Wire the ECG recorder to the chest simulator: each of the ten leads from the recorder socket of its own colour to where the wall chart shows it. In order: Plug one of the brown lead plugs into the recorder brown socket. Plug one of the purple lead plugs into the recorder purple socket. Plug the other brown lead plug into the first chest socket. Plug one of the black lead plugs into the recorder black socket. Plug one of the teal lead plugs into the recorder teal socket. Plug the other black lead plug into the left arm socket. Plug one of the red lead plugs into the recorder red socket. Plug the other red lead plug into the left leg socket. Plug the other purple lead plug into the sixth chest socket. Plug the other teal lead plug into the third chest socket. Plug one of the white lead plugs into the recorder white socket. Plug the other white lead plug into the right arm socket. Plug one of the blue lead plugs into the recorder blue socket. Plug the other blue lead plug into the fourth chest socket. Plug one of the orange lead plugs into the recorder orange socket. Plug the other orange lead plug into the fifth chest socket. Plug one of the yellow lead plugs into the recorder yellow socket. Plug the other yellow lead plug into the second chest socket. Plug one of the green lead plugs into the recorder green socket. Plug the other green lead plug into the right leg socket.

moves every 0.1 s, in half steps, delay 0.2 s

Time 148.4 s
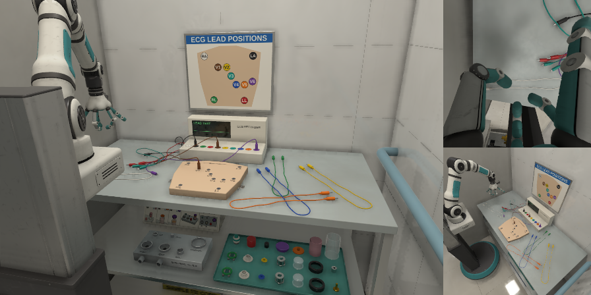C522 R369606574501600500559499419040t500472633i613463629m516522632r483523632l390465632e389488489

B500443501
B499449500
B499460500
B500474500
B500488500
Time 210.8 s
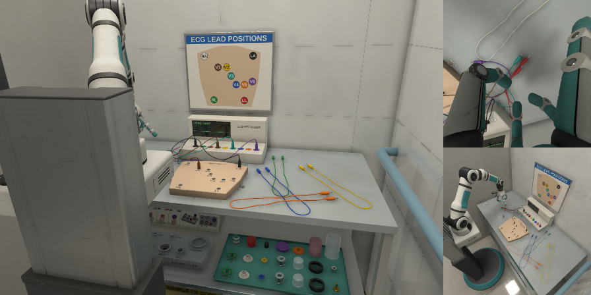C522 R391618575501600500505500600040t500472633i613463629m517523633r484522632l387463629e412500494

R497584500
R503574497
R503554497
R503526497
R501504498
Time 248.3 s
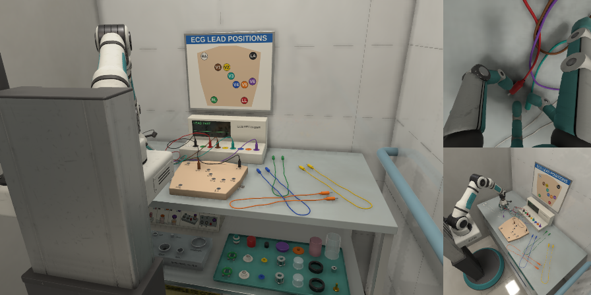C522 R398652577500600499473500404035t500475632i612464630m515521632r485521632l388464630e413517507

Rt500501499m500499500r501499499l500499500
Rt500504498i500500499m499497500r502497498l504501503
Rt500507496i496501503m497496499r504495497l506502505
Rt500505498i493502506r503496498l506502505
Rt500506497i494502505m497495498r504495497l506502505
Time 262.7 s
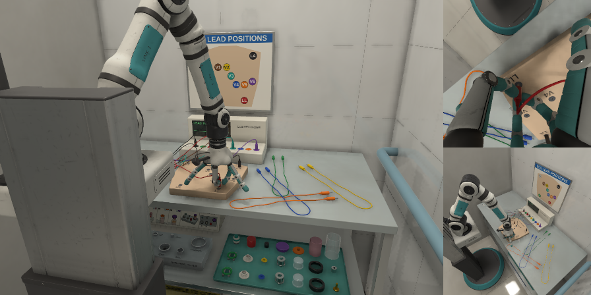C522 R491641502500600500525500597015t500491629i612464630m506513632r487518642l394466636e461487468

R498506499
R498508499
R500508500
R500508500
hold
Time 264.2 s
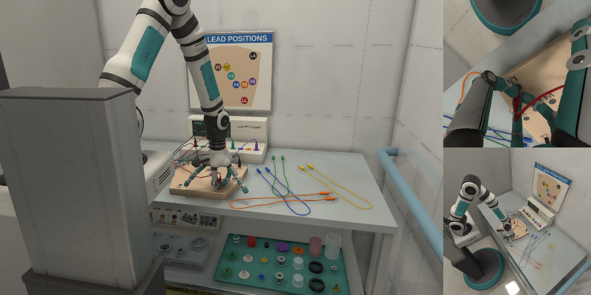C522 R491642502500600500525500597017t500489628i612464630m508513631r486520642l395466636e462488470

Rm501502500l499500500
Rt500495505i501500499m502499502r492511501l491497492
Rr494507496
Rr498503492
Rt500499501r503496492
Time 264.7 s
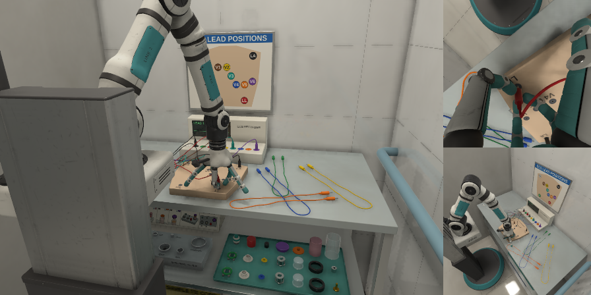C522 R491642502500600500525500597030t500483632i612464629m510515632r480527641l392465633e462488470

Rr505493495
Rr506492498
Rr506491500
Rt500503498i500500501m498498498r501499498
Rt500507495i498500502m496495495r502497496l501500501
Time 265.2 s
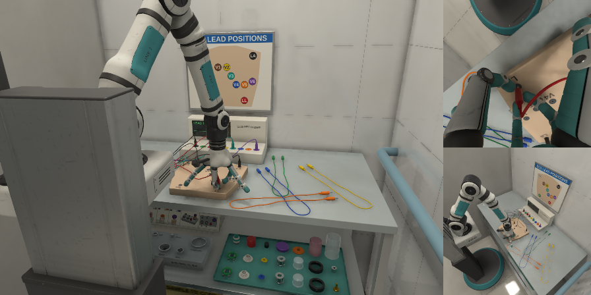C522 R491642502500600500525500597024t500482633i612464629m511514633r486519633l389464631e462488470

R498494499t500500501i500500501m500501500r501498500l498499498
R498484499t500498502
R498476499r501498502
R497470500m501501501r502498500
R499474502t500499500l499500499
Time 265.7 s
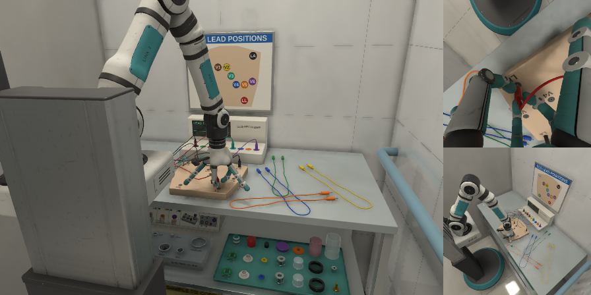C522 R491640502500600500525500597020t500483633i613463629m510514632r488516633l388463630e460486468

R500486500r501499500
hold
hold
Rt500502500m499499500r501499500
Rt500505500m497496500r503496500
hold
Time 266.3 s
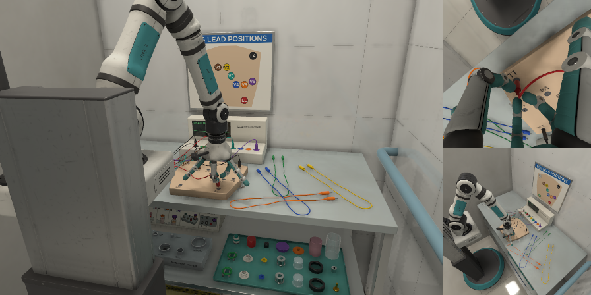C522 R491636503500600500525500597019t500483633i613463629m510514632r490515632l389464631e459484466

Rt500505500m497496500r503496500
Rt500505500m497496500r503496500
Rt500505500m497496500r503496500
Rt500500499m500499500r503496500
Rr503495500
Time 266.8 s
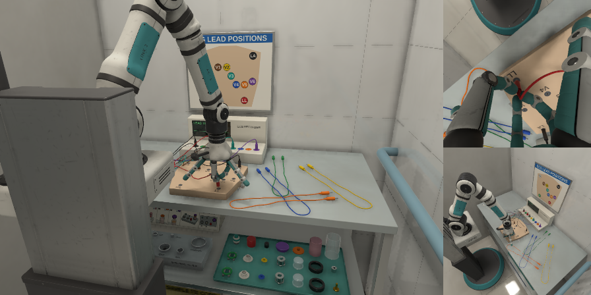C522 R491636503500600500525500597007t500489634i613463629m507510633r493509633l389464631e459484466

Rm500500499r504495501
Rt500504498m497498498r502498497
Rt500510494i497501502m494494494r505495492l501500501
R500502497t500511493i494502505m494493494r505495492l505502504
R500506497t500511492i494502505m494492493r506493491l507502506
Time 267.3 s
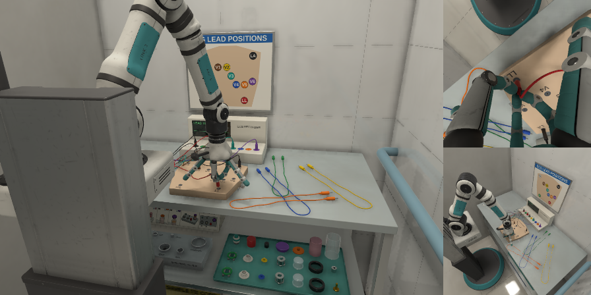C522 R491636503500600500525500597005t500489633i612464630m507509633r494507634l389464631e459484466

R501510498t500512491i494502505m493491492r507491491l507502505
R501514498t500513489i494502505m493490491r508490489l506502505
R500514497t500514488i494502505m492489490r509489488l506502504
R497518497t500515487i494502504m492488490l506502504
R498518499i494502504l504501502
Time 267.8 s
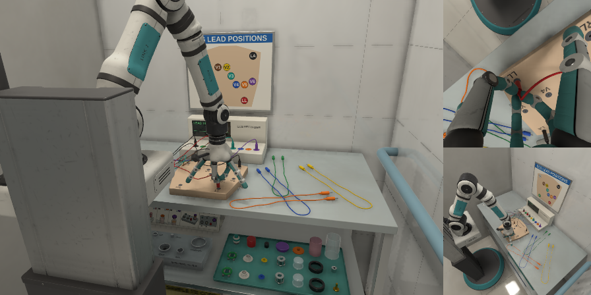C522 R491638503500600500525500597005t500489633i603467637m506509632r493507633l398467638e460485467

R498518499i494502504l504502503
Ri493502504l505502503
hold
R497508497l502500501
R498504499i497501501l501500500
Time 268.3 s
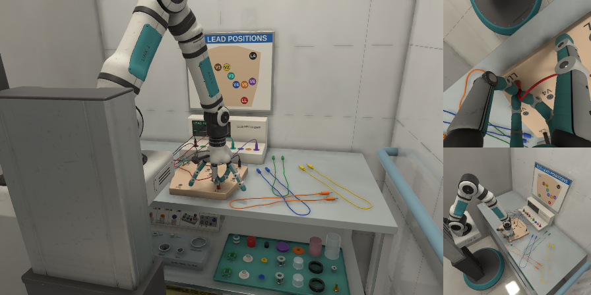C522 R491639503500600500525500597005t500489633i594470643m506509631r493507633l406470643e460486468

R498500499
R498498499i497501501l501501501
Rr510489488l503501501
R498498499
Rl501500500
Rl502500501
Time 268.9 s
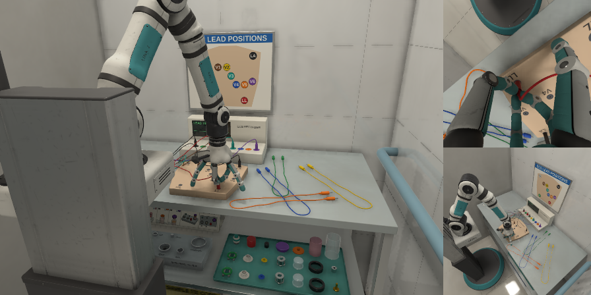C522 R491639503500600500525500597005t500489634i590471645m506509632r493507634l410471645e460486468

Rl501500500
Rt500508491i506498497m496495494r505495492l496499498
Rt500495497i513496492m504505499r497507497l487496492
Rt500485499i518494489m510513501r492514500l479493486
Rt500484500r493512500
Rt500487502i510497492m508510502r492511502l488496490
Ri507498494
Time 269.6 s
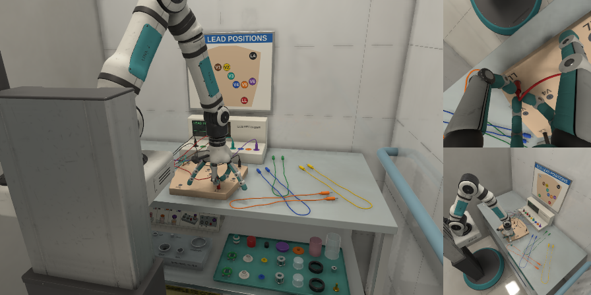C522 R491639503500600500525500597028t500477632i606465635m513518632r488516632l393465634e460486468

Rt500498500m501502500
R498496499r499502500
R498482499l499500500
R500460497
R500430497
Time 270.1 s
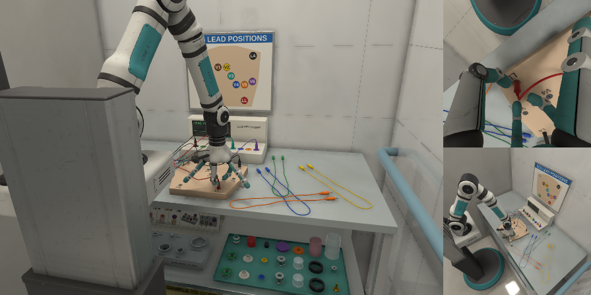C522 R491638503500600500525500597040t500472632i613463629m516522633r483522633l387463629e459485467

R493408502
R461418527500508500500
R425446554500516500500
R402472571500520500500
R395488576502520501500
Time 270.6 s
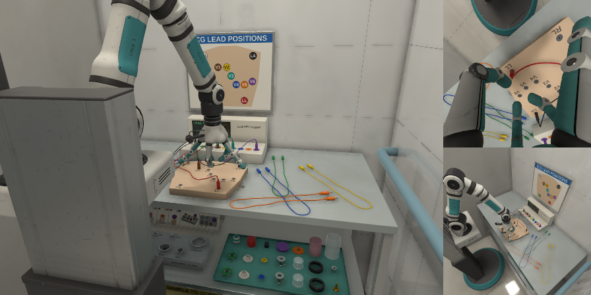C522 R483619508501600500530500595040t500471632i613463629m516522632r483523633l387463629e446477456

R394498575502520501500
R392504573500522503500
R391504575500522503500
R394504577502522501500
R395504576502520501500
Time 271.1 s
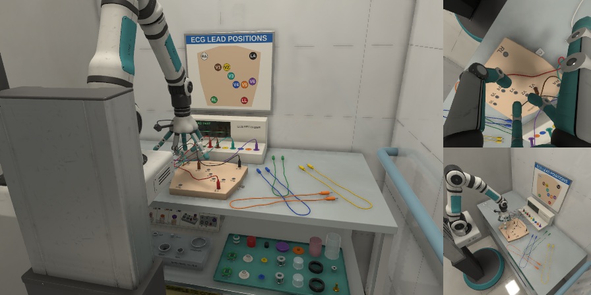C522 R454618528501600500548500588040t500471632i613463629m516522632r483523633l387463629e437478464

R398510573502520501500
R407528565502518501500
R420552553500516503500
R447574534502510504500
R473582516503506503500
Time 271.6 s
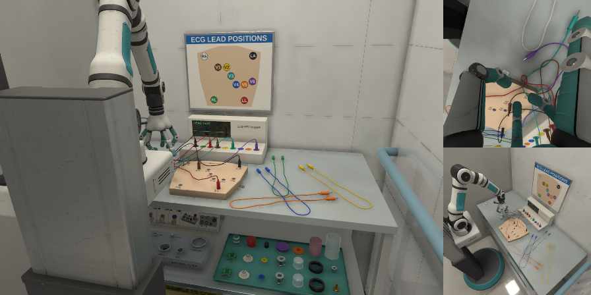C522 R429624546501600499563500578040t500471632i613463629m516522632r483523633l387463629e428485479

R492576503
R500562497
R503536497
hold
hold
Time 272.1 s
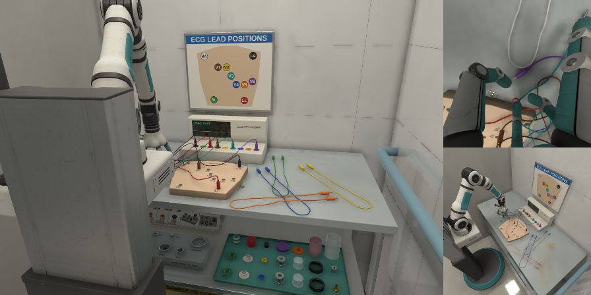C522 R425641549500600500565500576040t500471632i613463629m516522632r483523633l387463629e427494491

hold
hold
hold
R503498497
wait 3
R501526498t500504500m498497500r502497500
R502552501500498500500t500505500m497496500r503496500
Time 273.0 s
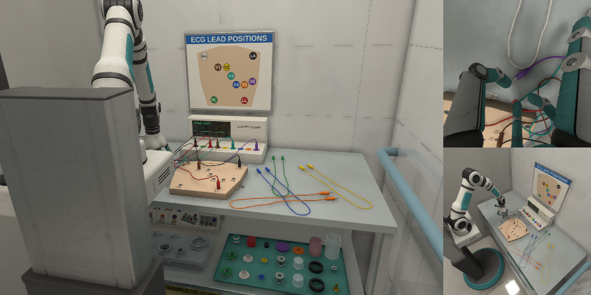C522 R425641549500600500565500576040t500471632i613463629m516522632r483523633l387463629e427494491

R502554501t500505500
R500538500t500504500m497496500r503496500
R497522500t500504500r503497500
R493512502t500502498i499500501m498497498r502497498l501500501
R489506506t500500501i499500500m499499500r501499500l501500500
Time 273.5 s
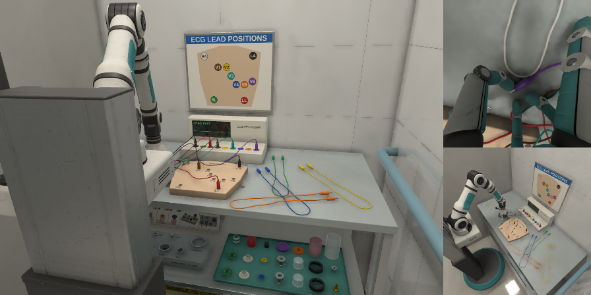C522 R425653549500600500564500577027t500478632i613463629m513517633r487518633l387463629e427502498

R487502510t500501499m499499499r501499499
R488502508t500504498i498501502m498497498r503496498l502501502
R492504503t500506496i496501503m497495496r504495496l504501503
R497504500i494502505m497496498r503496498l506502505
Rt500498503i503499498m502502503r498503503l498499498
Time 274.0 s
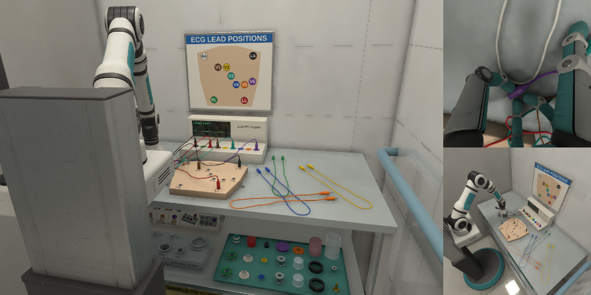C522 R422654551500600500564500577018t500482630i609464632m510514630r490513630l390464632e425503499

Rt500496504
R501498498500500500500i505499496m503504503r497504503l496499496
Rt500496504i504499496l497499497
Rt500496503l496499496
Rt500496503l497499497
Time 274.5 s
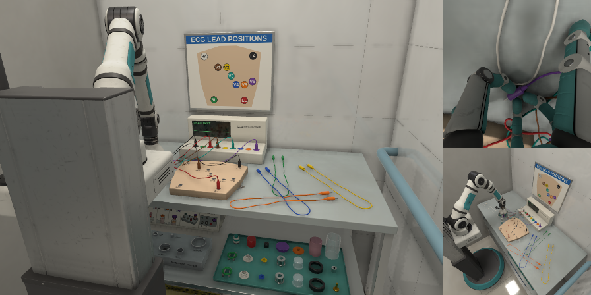C522 R421653552499600500564501577021t500482631i612464630m511515632r489515632l390464632e425503499

Rt500496503l496499496
R503502497l497499497
R503504497t500496503
R503508497501500498500t500496503
Rt500495504i500500501
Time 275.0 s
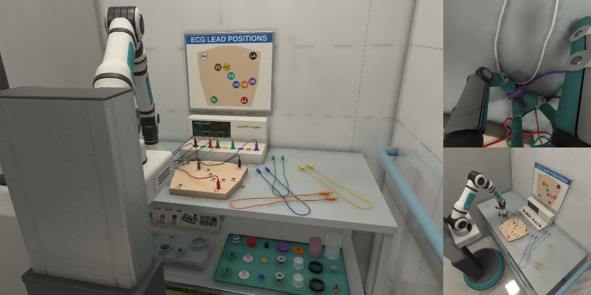C522 R422653552499600500564500577023t500481631i613463629m512516632r488516632l389464631e425503499

hold
Rt500495505
Rm500501501r500501501
Rt500498503m499499501r501499501l499499499
Rt500503502m497497501r503497501
